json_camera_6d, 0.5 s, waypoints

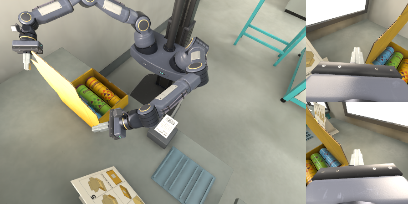R -580 -160 835, 5 99 -11, -99 3 -14, 0. L -227 107 718, -94 25 23, -10 -85 52, 0. Base. Camera 927, 11 -52 -84
{"right": {"position": [-0.580, -0.160, 0.835], "rotation": [0.139, -0.114, -0.984, -0.989, 0.031, -0.144], "gripper": 0.000}, "left": {"position": [-0.227, 0.107, 0.718], "rotation": [-0.321, -0.463, -0.826, -0.101, -0.850, 0.516], "gripper": 0.000}, "base": [0.000, 0.000, 0.000]}

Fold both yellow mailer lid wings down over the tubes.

{"right": {"position": [-0.565, -0.161, 0.837], "rotation": [0.140, -0.113, -0.984, -0.989, 0.030, -0.144], "gripper": 0.000}, "left": {"position": [-0.228, 0.093, 0.726], "rotation": [-0.321, -0.464, -0.826, -0.101, -0.850, 0.517], "gripper": 0.000}, "base": [0.000, 0.000, 0.000]}
